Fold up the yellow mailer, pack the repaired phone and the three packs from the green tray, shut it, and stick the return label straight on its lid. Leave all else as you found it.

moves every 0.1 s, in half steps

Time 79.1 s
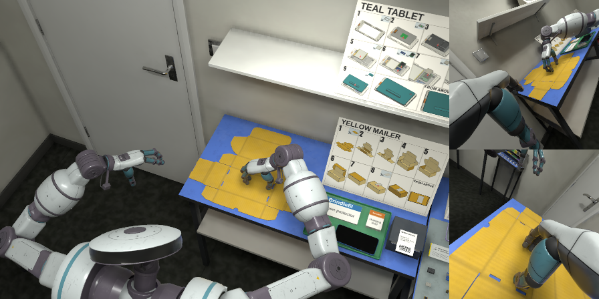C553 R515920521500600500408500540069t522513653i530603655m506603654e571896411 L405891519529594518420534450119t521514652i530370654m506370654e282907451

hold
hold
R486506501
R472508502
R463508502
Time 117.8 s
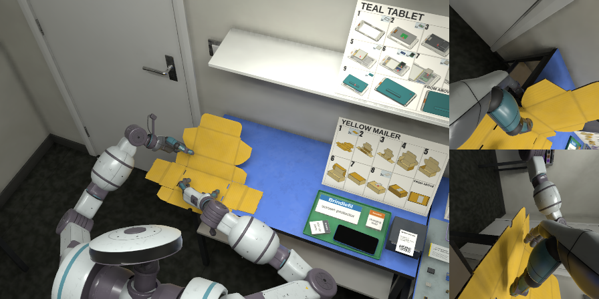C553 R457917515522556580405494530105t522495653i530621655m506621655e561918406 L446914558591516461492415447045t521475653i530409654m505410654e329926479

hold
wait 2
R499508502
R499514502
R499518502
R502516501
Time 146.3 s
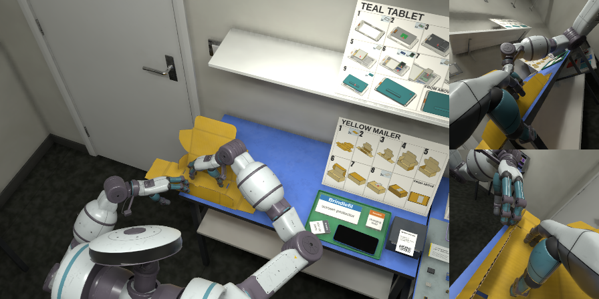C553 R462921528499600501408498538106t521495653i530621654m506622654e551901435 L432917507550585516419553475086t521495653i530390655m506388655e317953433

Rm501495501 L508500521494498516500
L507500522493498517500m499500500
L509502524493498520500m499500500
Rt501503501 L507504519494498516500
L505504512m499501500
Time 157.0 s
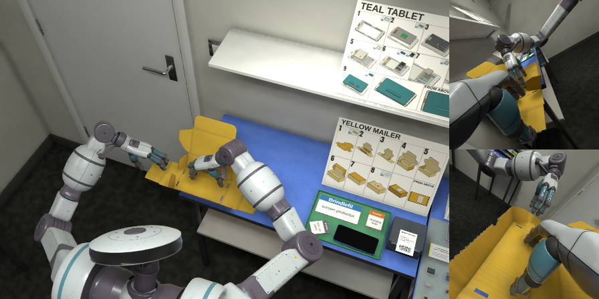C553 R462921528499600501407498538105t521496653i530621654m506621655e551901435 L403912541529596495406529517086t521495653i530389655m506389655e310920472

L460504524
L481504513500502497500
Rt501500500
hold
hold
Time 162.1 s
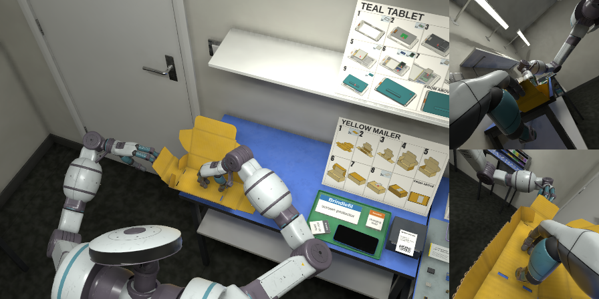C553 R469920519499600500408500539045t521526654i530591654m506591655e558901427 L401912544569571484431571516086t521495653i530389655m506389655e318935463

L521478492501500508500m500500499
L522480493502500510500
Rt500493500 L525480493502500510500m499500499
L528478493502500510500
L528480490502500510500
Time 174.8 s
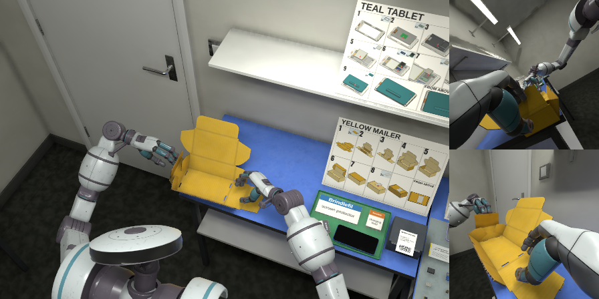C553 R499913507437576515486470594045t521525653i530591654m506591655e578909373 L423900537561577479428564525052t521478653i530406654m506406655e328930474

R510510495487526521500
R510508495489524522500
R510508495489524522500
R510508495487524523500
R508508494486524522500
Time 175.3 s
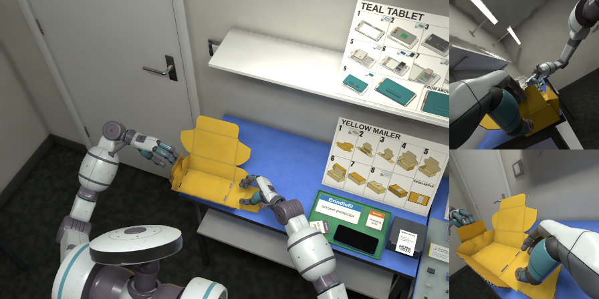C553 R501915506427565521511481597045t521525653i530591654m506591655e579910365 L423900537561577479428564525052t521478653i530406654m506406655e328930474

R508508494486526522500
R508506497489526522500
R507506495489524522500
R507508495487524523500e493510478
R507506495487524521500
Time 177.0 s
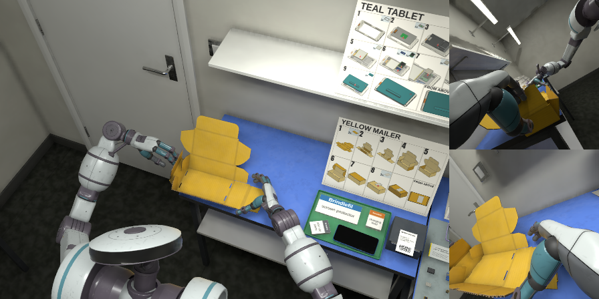C553 R503916505420550534539500592119t520465640i530651637m506647641e577913357 L423900537561577479428564525052t521478653i530406654m506406655e328930474

Rt501491490m500513491
hold
Rm500504497
L499498502499500502500
L492486501502498510500
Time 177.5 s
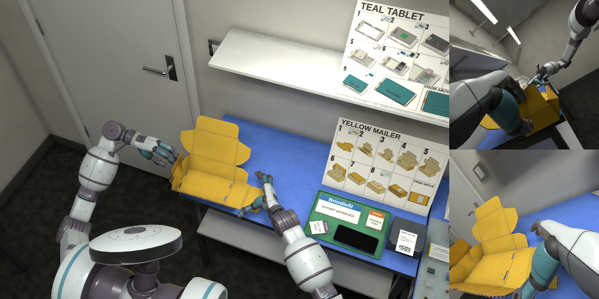C553 R503916505420550534539500592119t521456630i530660631m506660631e577913357 L423900537560577479427564525052t521478653i530406654m506406655e328930474

L483470501507498519500
L477462501510498525500
L476462503509500526500
L478464504507500525500
L480464504507500525500
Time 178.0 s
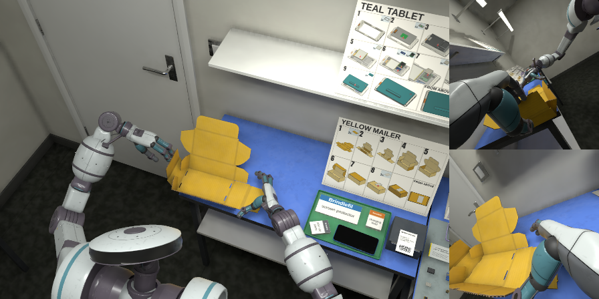C553 R503916505420550534539500592119t521456630i530660631m506660631e577913357 L417892538545588485416547528052t521478653i530406654m506406655e322919481

L496468499510500528500
L517472493512502529500
L532476488512502532500
L535478488512502532500
L533478487510504531500e524446540
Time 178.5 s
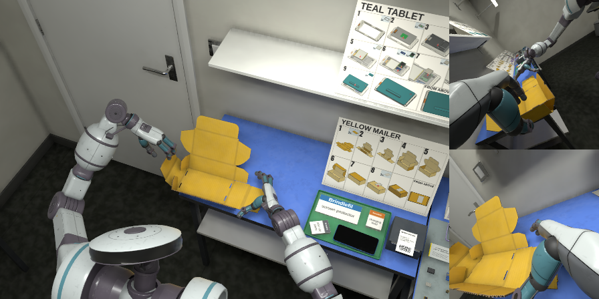C553 R503916505420550534539500592119t521456630i530660631m506660631e577913357 L420886537520598493408521532052t521478653i530406654m506406655e325906490

L536482486510504528500e517438539
L556494482508502521500e519448533
L578506475505500512500
L590510470
L593508470500500503500
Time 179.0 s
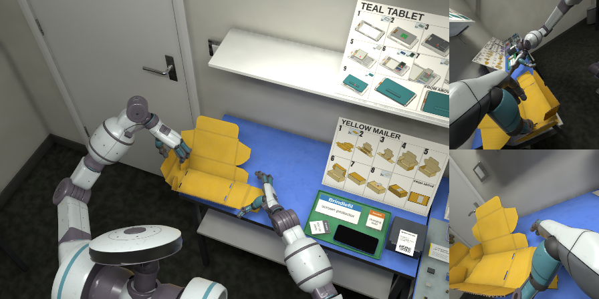C553 R503916505420550534539500592119t521456630i530660631m506660631e577913357 L434885532504600498406504535052t521478653i530406654m506406655e333897498

L590508470503500503500
L585518470503500503500
L557540481502500501500
L526562491
L507576498
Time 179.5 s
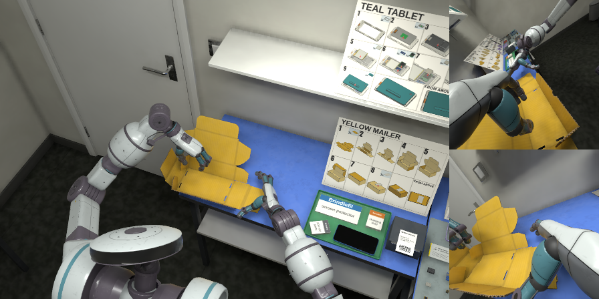C553 R503916505420550534539500592119t521456630i530660631m506660631e577913357 L451893527501600500406501535052t521478653i530406654m506406655e344901500

L503578497e482536479
L505576497
L505576497
L505578497
L503574500
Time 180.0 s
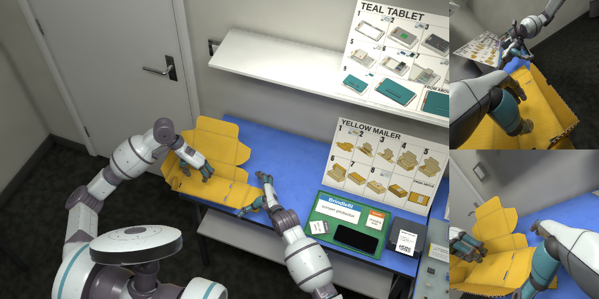C553 R503916505420550534539500592119t521456630i530660631m506660631e577913357 L452912526501600499406501535052t521478653i530406654m506406655e341910494

L502552501
L499528502
L498512499
L500512497
L500514497
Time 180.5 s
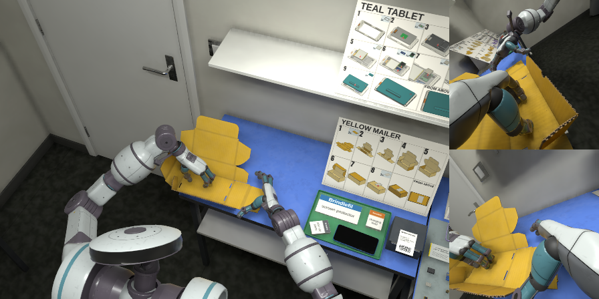C553 R503916505420550534539500592119t521456630i530660631m506660631e577913357 L452920526501600500406502534052t521478653i530406654m506406655e340914492

L500516500
hold
L500516500
hold
hold
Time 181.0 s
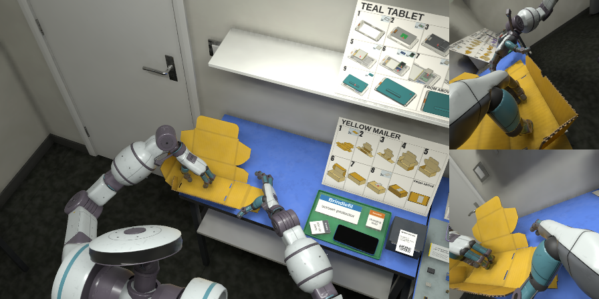C553 R503916505420550534539500592119t521456630i530660631m506660631e577913357 L452920526500600500406500534052t521478653i530406654m506406655e340913492

R487506512502498504500 Lm499500500
R473512524505496510500
R465516531505494512500 Li500500501
R468514528504494511500
R479508518502496507500 Lt501501501
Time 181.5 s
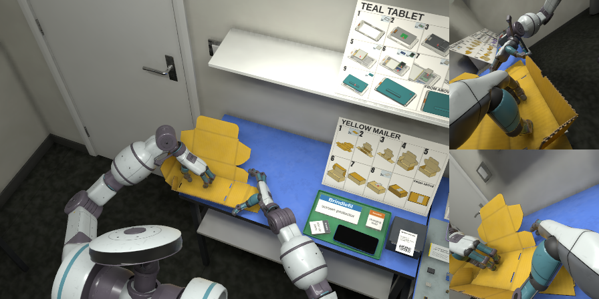C553 R496918510415543532535500594119t521456630i530660631m506660631e573919362 L452920526501600500406501535052t521478653i530406655m505406655e340913492

hold
hold
Rt500499500 Lt502501500i501499500
hold
hold
hold
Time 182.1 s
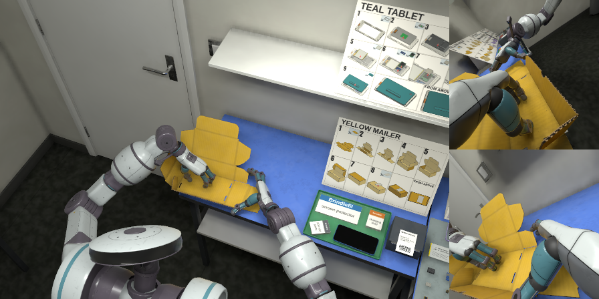C553 R495918510415542532535500594119t521455630i530660631m506660631e573920363 L453920526501600500406501534052t521478653i530406655m505406655e340914492

R500502503
Li500498500
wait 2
R503498503t500505503i500496504m500496504
R506494502t500507506i500492507m500493507
R507490501t500511510i500489510m500490510
R504488501t500511510i500489510m500489510 Li499498500
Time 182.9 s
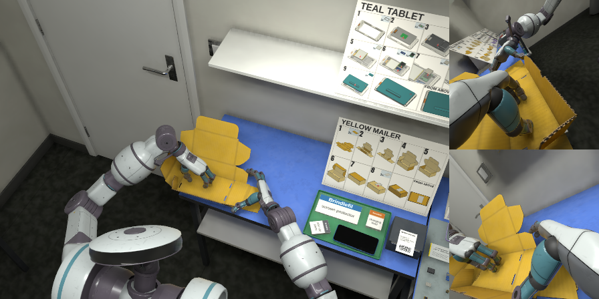C553 R496917510415542532535500594119t521463637i530652638m506653639e573920363 L452920526501600500406501535052t521478653i530406655m505406655e340913492

R502490501t500512508i500501498m500489509
R499490504t501502503m500489508 Lt502501501
R495492506t501495495i500506494m500489508
R491492508m500488507
R491494508500500500500m500488506
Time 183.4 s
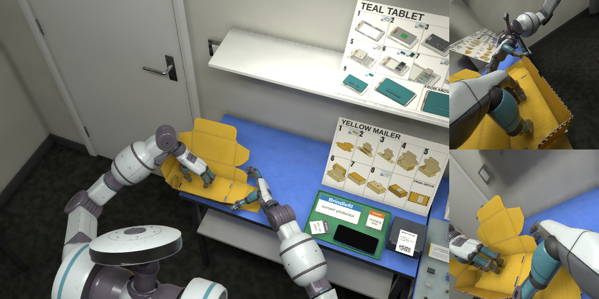C553 R495914511415542532535500594119t521462636i530655635m505636652e573919364 L453920526500600500406500535052t521478653i529405655m505406655e340913492

R491494508t501503502i500499500m500500499 Li501499500
Rt500509506i500497502 Li501500500
Rt500514509i500494503m501504497 Lt502502501
Rt500506504i500498502
Ri500497502m500496502
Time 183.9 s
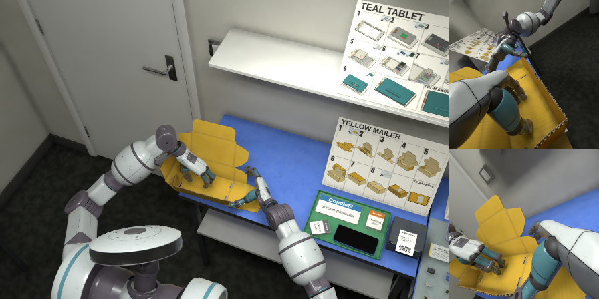C553 R494913511415542531535500594119t522472643i530651638m506637650e573920366 L453920526500600500406500535052t521478654i530405655m505406655e340913492

Rt500501500i500498502m500495502 Lt502502500i500501500
Rt492504502i501497503m500492502
R499500502t492509504i502497502
Ri501497503
Rt501506503m500498500
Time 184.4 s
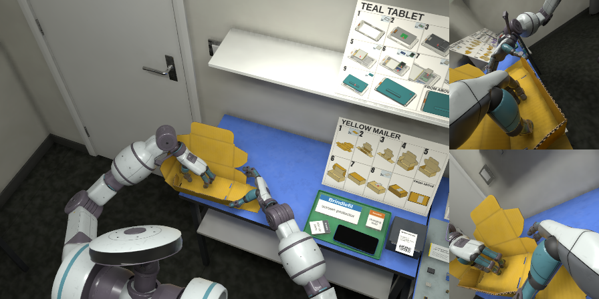C553 R494913511415542532535500594119t514478646i531647641m506631652e573920366 L453920526500600500406500535053t521478653i530405655m505406655e340913492

Rt504502501i500497502
Rt504500501i500497503m500497500 Li499501500
R500502503t503499500i500497502
hold
Li500501500
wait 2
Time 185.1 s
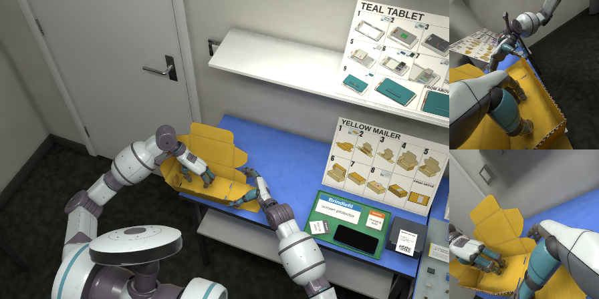C553 R494913512415542532535500594119t518477646i531642644m506629652e573920366 L453920526500600500406500535052t521478653i530406655m505406655e340913492

R499504502t504500500i499500501m500507499
Ri499499502
R500506500i499498502
R500506500i500496503
Ri500499500
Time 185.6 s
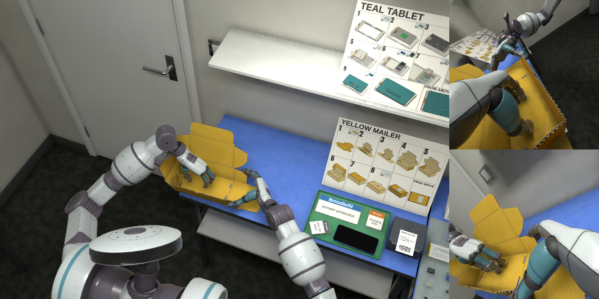C553 R494914511415542532535500594119t522477646i530641647m506636651e572920365 L453920526500600500406500535052t521479653i530406655m505406655e340913492

R499506502t500509503i500495502m500497501
R499506502t499519505i499490503m500494501
R499506502t499526506i499486504m500491501 Lt502501500
R499506502i499488504
R497506500i500491503m500496501
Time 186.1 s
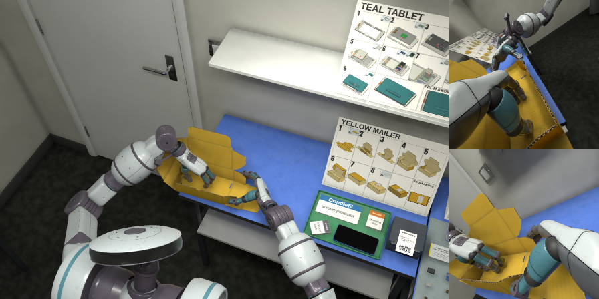C553 R494915511415542532535500594109t521499652i530629650m506627652e572921365 L453920526501600500406501535053t521479653i530406654m505406655e340913492

Rt499509502i500490504m500495502
Rt499507502i500490504m500495503
Rt499513504i500484506m500489502 Lt503500501
Rt500522500i500477503m500481500 Li501501501
Ri500480502
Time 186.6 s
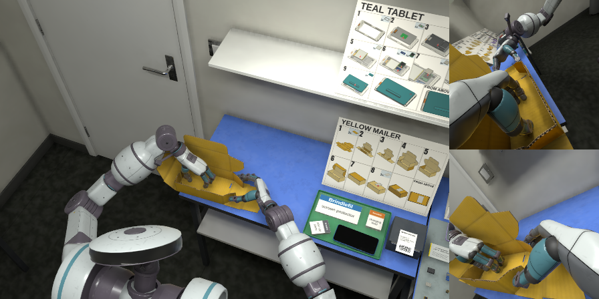C553 R494915511415542532535500594076t521515655i530611656m506611654e572921365 L453920526501600500406500535052t522479653i530406655m505406655e340913492

Rt500515498i500487500m500490499
Rt500507498i500490499m500493500 Li500501500
Ri500489498m500491499 Lt502500500
Rt500500499i501493498m500492500
Ri501496499m500493500 Li500500499
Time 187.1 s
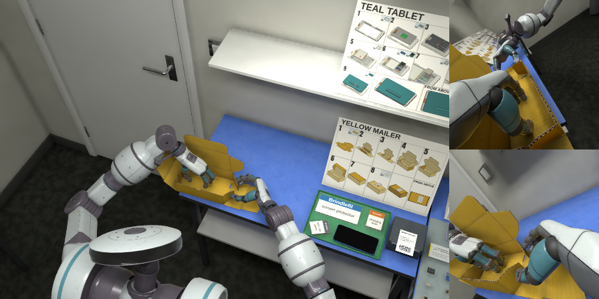C553 R494915511415542532535500594054t520524653i530599654m506597654e572921365 L453920526501600500406501535052t522479653i530406655m505406655e340914492

Rt500501500i500497500m500494501
hold
Ri500497500
R496500502t500501500i500499500m500501500
R494500500t500500499i501500500m500503500 Lm501500500
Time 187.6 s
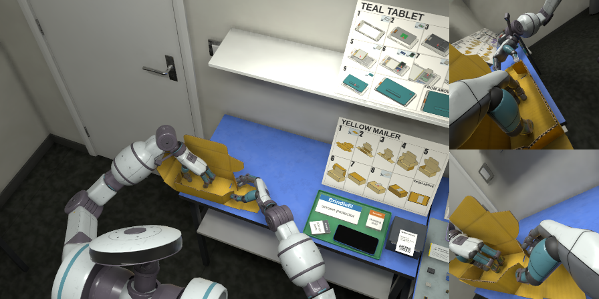C553 R494915511415542532535500594052t520524653i530599655m506593654e572921365 L453920526500600500406500535052t522478653i530406654m505406654e340913492

R492498501t500500499 Lt501500501
R492496501t500499500
R490496502t500500501i500499500 Li499499501
R489498501
R489498501
